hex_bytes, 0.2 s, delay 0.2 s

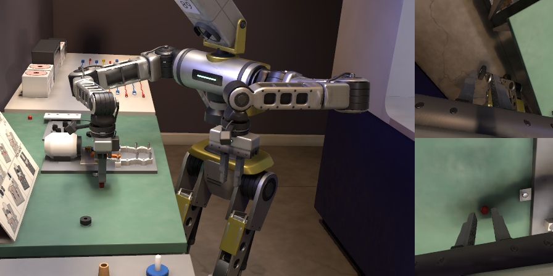R -251 611 1374, 0 100 0, -21 0 98, 27. L 93 515 1185, 0 100 0, -86 0 51, 26. Base. Camera 1547, 2 33 94, 100 -7 0

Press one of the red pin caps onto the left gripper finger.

7FE806889800800800C08800800800800800800C34800800800
